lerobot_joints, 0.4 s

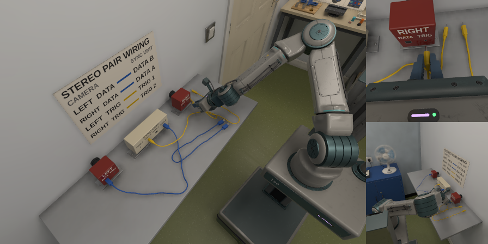R joints 137 56 70 128 -129 48 -80, 127 -544 62, 8 -71 -70, -99 -12 0, 12. Torso joints 586. Base. Camera 630 -76 821, -40 -46 -80, -72 70 -4
{"j1.pos": 137.5, "j2.pos": 56.4, "j3.pos": 70.3, "j4.pos": 127.9, "j5.pos": -129.3, "j6.pos": 47.8, "j7.pos": -80.2, "grip.pos": 11, "t1.pos": 585.5, "forward.pos": 0.0, "left.pos": 0.0, "turn_left.pos": 0.0}

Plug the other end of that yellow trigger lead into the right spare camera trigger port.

{"j1.pos": 136.2, "j2.pos": 56.7, "j3.pos": 69.5, "j4.pos": 125.9, "j5.pos": -128.8, "j6.pos": 47.0, "j7.pos": -81.0, "grip.pos": 0, "t1.pos": 585.5, "forward.pos": 0.0, "left.pos": 0.0, "turn_left.pos": 0.0}
